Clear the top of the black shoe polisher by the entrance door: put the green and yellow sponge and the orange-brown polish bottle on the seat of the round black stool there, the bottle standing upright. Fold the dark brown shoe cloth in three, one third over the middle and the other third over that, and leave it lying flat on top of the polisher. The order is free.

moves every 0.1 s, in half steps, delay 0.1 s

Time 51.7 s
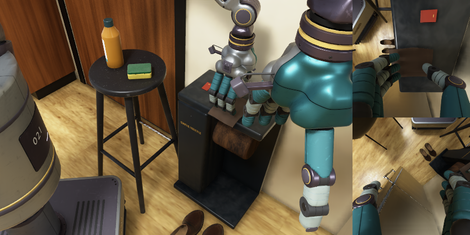C543 R549610339500600500492500600202t500381732i537616735m500616735r463616735e451471317 L552684473500600500565500576072t500552732i537451735m500451735r463451734e464532498

L486490484511500491500t500487500i500512500m500513500r500513500
L484490480515500488500t500487500i500512500m500513500r500513500
L481488474518500486500t500498499i500501499m500501499r500502499
L478488470520498485500t500495498i500502499m500503499r500503499
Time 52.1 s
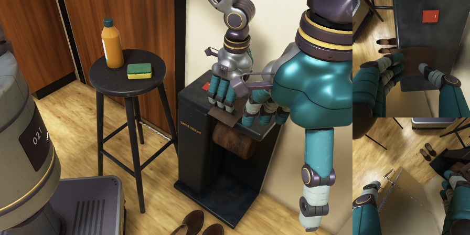C543 R549610339500600500492500600202t500381732i537616735m500616735r463616735e451471317 L550683470506600506564491576043t500537732i537465735m500466735r463465735e464524495

L476486467520498485500t500495500i500504500m500504500r500505500
L476488469522500485500t500496500i500504500m500504500r500504500
L474490469522500485500t500496500i500504500m500504500r500504500
L476492471522500485500t500499500i500500501m500501500r500501500
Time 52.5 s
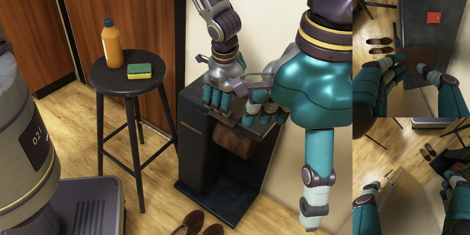C543 R549610339499600500492500600202t500381732i537616735m500616735r463616735e451471317 L546682465518596520561473574034t500532732i537469734m500470735r463470735e466512480

L477496473522500485500t500497499i500501500m500502500r500502500e520490413
L477502475522500485500t500500501i500499500m500499500r500500501
L479506474522500485500t500497500i500501500m500501500r500501500
L479508476522500485500t500500501i500502500r500501500
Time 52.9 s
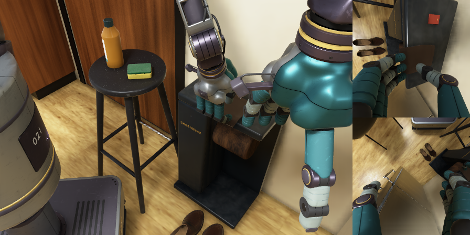C543 R549610339500600500492500600202t500381732i537616735m500616735r463616735e451471317 L542681460529590534557456569030t500530731i537470734m500472734r463471735e469507462

L479510476522500483500
L479512478522500483500t500501500
L482518480522498483500
L484526484522498485500
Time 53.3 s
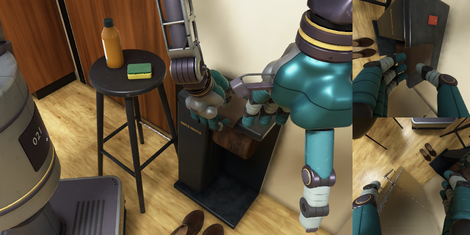C543 R549610339500600500492500600202t500381732i537616735m500616735r463616735e451471317 L538683455539580546551440562029t500530732i537472734m500473734r463472735e473511447

L491532489520500485500
L493534495518502486500
L494530499515500488500
L496522498509500493500
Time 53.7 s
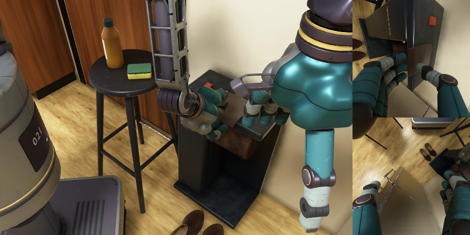C543 R549610339500600500492500600202t500381732i537616735m500616735r463616735e451471317 L537689453547568556543427553030t500530732i537472734m500473734r463472735e477523433

L498510500
hold
L498498502500500500500
hold
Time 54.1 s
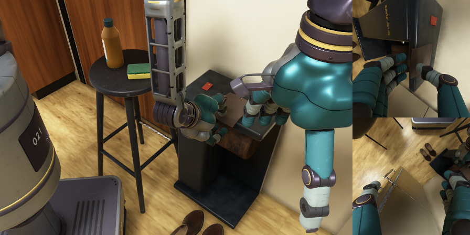C543 R549610339500600500492500600202t500381732i537616735m500616735r463616735e451471317 L536693453549564559541423549030t500530732i537472734m500473734r463472735e478529429

hold
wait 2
L496496504
L497498506
hold
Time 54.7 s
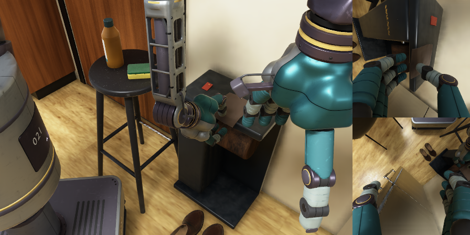C543 R549610339500600500492500600202t500381732i537616735m500616735r463616735e451471317 L536693453549564559541423549030t500530732i537472734m500473734r463472735e478529429

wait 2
Lt500502500i500498500m500497500r500498500
Lt500505500i500495500m500495500r500495500
L500498502m500495500
L502500502502500498500i500497500r500497500
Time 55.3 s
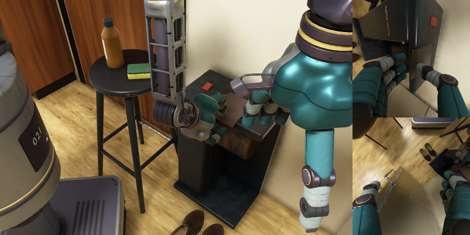C543 R549610339500600500492500600202t500381732i537616735m500616735r463616735e451471317 L536693453549564559541423549034t500532732i537470734m500470734r463470735e478530429

L502502504
L502502504504502498500
L505500507504502498500
L505500507
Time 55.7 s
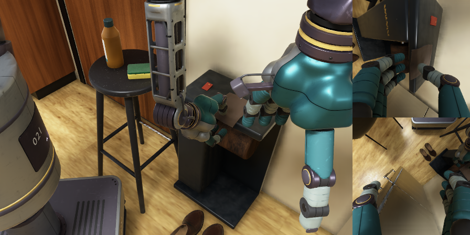C543 R549610339500600500492500600202t500381732i537616735m500616735r463616735e451471317 L537694454550563560540422548040t500535732i537467734m500467734r463467735e479531428

L505498507
L503498508500500498500
L505498509
L505498509
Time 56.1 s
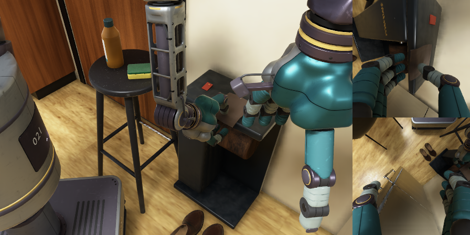C543 R549610339500600500492500600202t500381732i537616735m500616735r463616735e451471317 L538694455551561561539421547040t500535732i537467734m500467734r463467735e479533428

L505498509
L505496509
L505496509
L505494507
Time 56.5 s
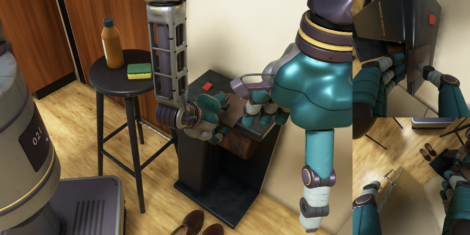C543 R549610339500600500492500600202t500381732i537616735m500616735r463616735e451471317 L540694457551561561539421547040t500535732i537467734m500467734r463467735e479533429

L505494507
L503490506
L500488504
L498486502
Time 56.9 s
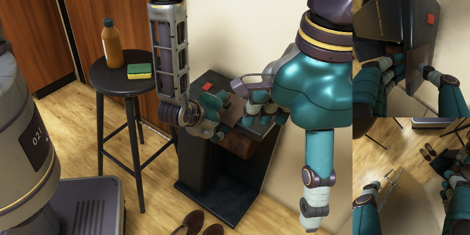C543 R549610339500600500492500600202t500381732i537616735m500616735r463616735e451471317 L541693458551561560539421547040t500535732i537467734m500467734r463467735e479532430

L500486502
L498486502
L498486502
L498486500
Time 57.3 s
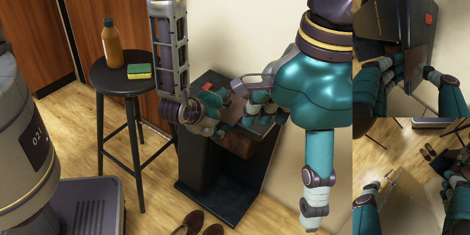C543 R549610339500600500492500600202t500381732i537616735m500616735r463616735e451471317 L541691459551561560539421547040t500535732i537467734m500467734r463467735e479530430

L498486500
L498488502
L498488502
L500490502
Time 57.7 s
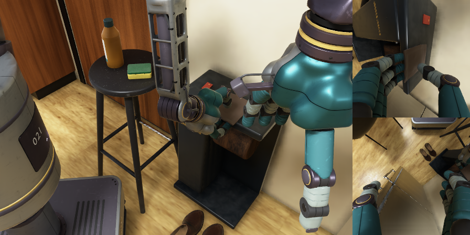C543 R549610339500600500492500600202t500381732i537616735m500616735r463616735e451471317 L541689458551561560539421547040t500535732i537467734m500467734r463467735e478528430

L498490500
hold
hold
hold
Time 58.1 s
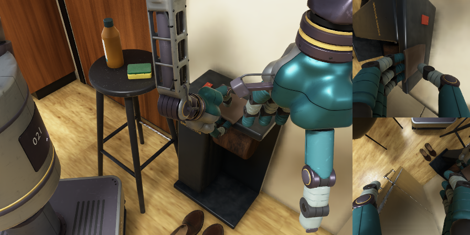C543 R549610339500600500492500600202t500381732i537616735m500616735r463616735e451471317 L541688458551561560539421547040t500535732i537467734m500467734r463467735e478527431

L498498500t500495500i500505500m500505500r500506500
L496498496
Lt500495500
L494496497t500495500i500505500m500505500r500506500
L496496498t500495500i500505500m500505500r500506500
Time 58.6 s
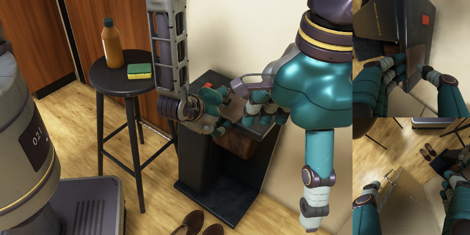C543 R549610339500600500492500600202t500381732i537616735m500616735r463616735e451471317 L541688458551561560539421547030t500531732i537472734m500472734r463473735e478527430

Lt500495500i500505500m500505500r500506500
L498498500t500495500i500505500m500505500r500506500
Lt500495500i500505500m500505500r500506500
Lt500495500i500505500m500505500r500506500
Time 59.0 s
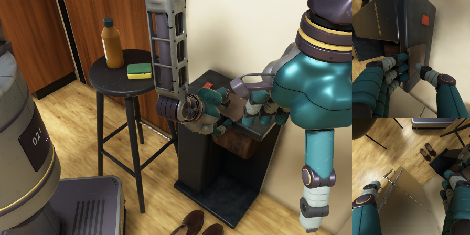C543 R549610339500600500492500600202t500381732i537616735m500616735r463616735e451471317 L540688457551561560539421547019t500525732i537478734m500478734r463480735e478527430

L498496500t500495500i500505500m500505500r500506500
Lt500495500i500505500m500505500r500506500
Lt500495500i500505500m500505500r500506500
Lt500495500i500505500m500505500r500506500
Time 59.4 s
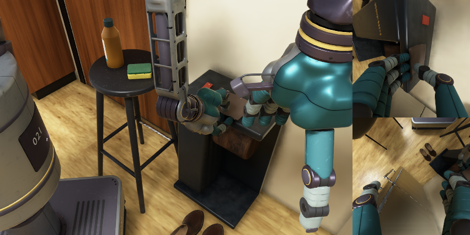C543 R549610339500600500492500600202t500381732i537616735m500616735r463616735e451471317 L540688457551561560539421547008t500520732i537483735m500483735r463486735e478527430

Lt500495500i500505500m500505500r500506500
Lt500495500i500505500m500505500r500505500
Lt500494499i500505500m500506499
Lt500498499i500505500m500502499
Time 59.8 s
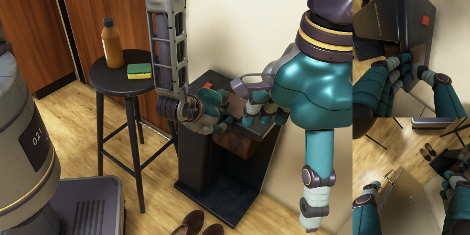C543 R549610339500600500492500600202t500381732i537616735m500616735r463616735e451471317 L540688457551561560539421547002t500517733i537489735m500486736r463493735e478527430

Lt500496498i500500499m500504498r500501499
Lt500493497i500501499m500506498r500502499
Lt500491497i500501499m500507498r500503499
Lr500503499
hold
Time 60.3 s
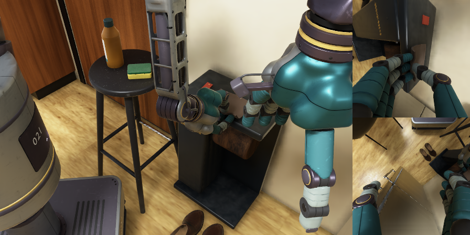C543 R549610339500600500492500600202t500381732i537616735m500616735r463616735e451471317 L540688457551561560539421547002t500515733i537493734m500485736r463497734e478527430

Lt500492497m500508497
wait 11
L498496502498500502500
L500494504495500505500
L503492506491500507500
L501490506489500509500
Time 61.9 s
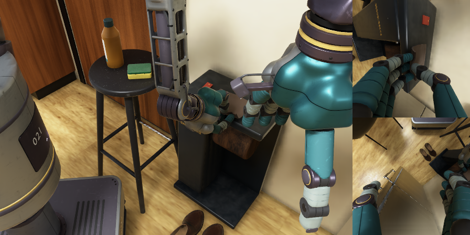C543 R549610339500600500492500600202t500381732i537616735m500616735r463616735e451471317 L540688457550563560540422548001t500514732i537493733m500484737r463498734e478526431

L503488506485500512500
L503488506484500514500
L503488510482500514500
L503488510482500514500
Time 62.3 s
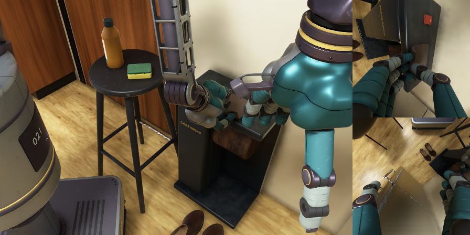C543 R549610339500600500492500600202t500381732i537616735m500616735r463616735e451471317 L541687458544573553547432556001t500513732i537493733m500484737r463498734e475517441

L503488510482500514500e487474560
L505488507482498514500
L505488509482498514500
L505488509482500514500
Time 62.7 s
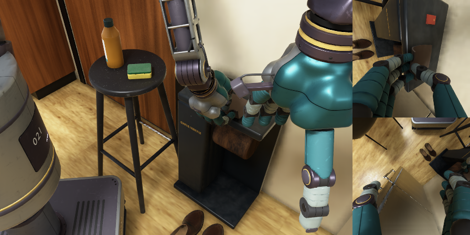C543 R549610339500600500492500600202t500381732i537616735m500616735r463616735e451471317 L542685459536582545553442563001t500513732i537494733m500484737r463498734e473512450

L503488510482500514500
L505490509481500512500
L507492511481500512500
L507492511484500514500
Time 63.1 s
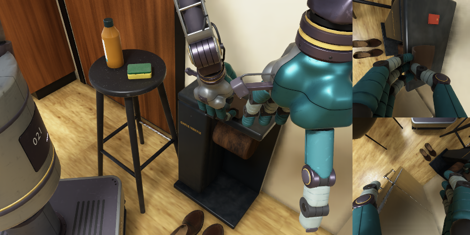C543 R549610339500600500492500600202t500381732i537616735m500616735r463616735e451471317 L543684461526591533558458570001t500513732i537494733m500484737r463498734e470509463

L507492511484500514500
L507492511481500512500
L505494511481500512500
L505492511481500512500
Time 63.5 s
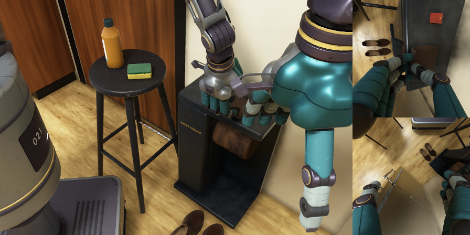C543 R549610339500600500492500600202t500381732i537616735m500616735r463616735e451471317 L544683462518595524561470573001t500513732i537494733m500484737r463498734e468511473

L505492511482500514500
L508492513482500514500
L507496511481500512500
L505498511481500512500
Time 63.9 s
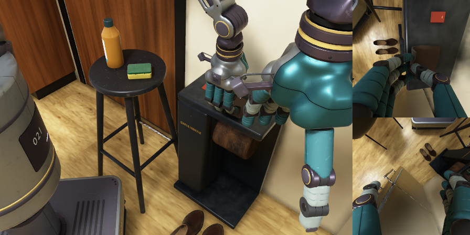C543 R549610339500600500492500600202t500381732i537616735m500616735r463616735e451471317 L546682464508599512564486576001t500513732i537494733m500484737r463498734e466517486

L506500513481498512500
L510500515481498512500
L510504517482500514500
L510502517484500514500
